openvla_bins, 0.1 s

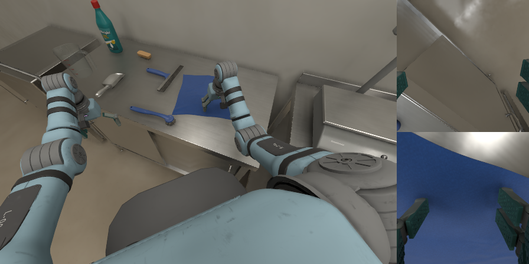R 73 -128 719, -8 32 94, -98 16 -14, 80. L -396 -11 628, 0 53 85, -93 32 -20, 120. Camera 571, 0 -53 -85

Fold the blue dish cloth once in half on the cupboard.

128 129 130 128 128 128 170 128 128 128 128 128 128 255
